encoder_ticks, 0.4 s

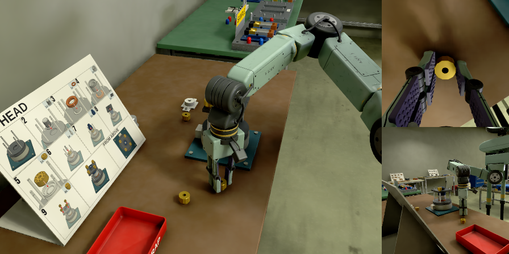R joints 59 107 -88 127 -75 81 -67, 605 38 30, 0 0 -100, -72 -70 0, 26. Torso joints 616. Base. Camera 451 713 643, 28 -79 -55, -95 -32 -1
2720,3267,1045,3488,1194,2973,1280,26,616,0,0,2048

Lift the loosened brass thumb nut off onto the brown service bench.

2721,3266,1044,3489,1194,2973,1280,37,616,0,0,2048
